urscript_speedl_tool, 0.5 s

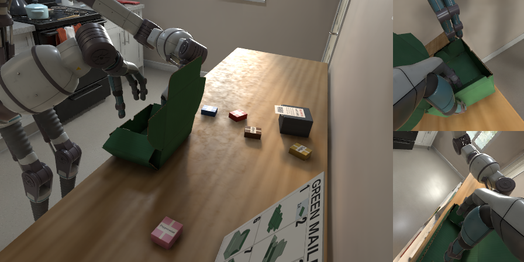R -183 410 827, 18 98 4, 28 -9 96, 94, tips 22 -10 153, 30 103 155, 6 106 154. L -58 513 921, 0 100 -1, 38 1 92, 42, tips 21 -28 155, 32 -89 156, 5 -92 156. Base. Camera 1416, 4 52 85, 100 -7 0

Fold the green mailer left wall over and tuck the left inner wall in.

speedl(in_tool([-0.009, 0.088, 0.017, -0.09, -0.15, 0.06]), a=5) # right
rq_move(74) # right
set_thumb([0.000, 0.000, 0.000]) # right
set_index([0.000, -0.016, 0.000]) # right
set_middle([0.000, -0.016, 0.000]) # right
speedl(in_tool([-0.042, -0.003, -0.001, 0.00, 0.00, 0.09]), a=5) # left
rq_move(197) # left
set_thumb([0.000, 0.000, 0.000]) # left
set_index([0.000, 0.000, 0.000]) # left
set_middle([0.000, 0.000, 0.000]) # left
set_base([0.000, 0.000, 0.000])
